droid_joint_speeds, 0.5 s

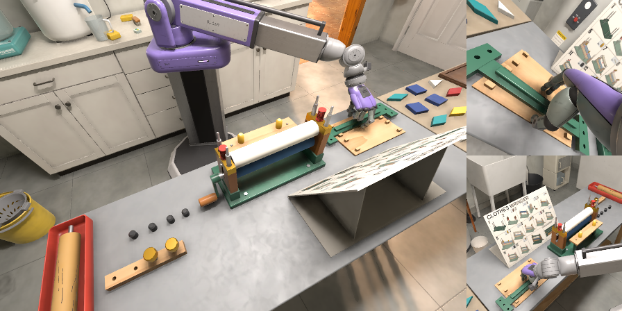R joints -70 78 208 -32 -55 59, 375 694 30, 0 0 -100, 91 40 0, 56, tips 15 12 122, 24 83 123, 6 83 123, -9 31 78, -18 32 70. Torso joints 654. Base. Camera 991 240 586, -65 -4 -76, 2 100 -7

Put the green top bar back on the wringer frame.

[0.00, -0.02, 0.006, 0.00, 0.02, 0.01, 0.40, 0.000, 0.001, -0.002, 0.000, 0.000, 0.000, 0.000, 0.000, 0.000, 0.000, 0.000, 0.000, 0.000, 0.000, 0.000, 0.000, 0.000, 0.000, 0.000]
